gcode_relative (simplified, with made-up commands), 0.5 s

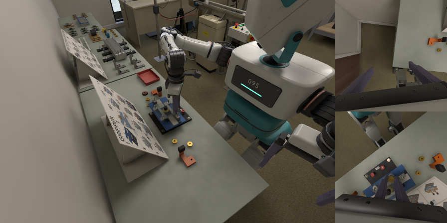R 390 -185 97, 0 0 -100, 71 70 0, 23. L 346 293 207, 0 0 -100, 23 -97 0, 128. Base. Camera 684 266 651, -32 -60 -73, -85 52 -5

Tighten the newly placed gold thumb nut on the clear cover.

T1 G91 G1 X0.0 Y0.0 Z0.0 A0.0 B0.0 C-58.7 S0.0
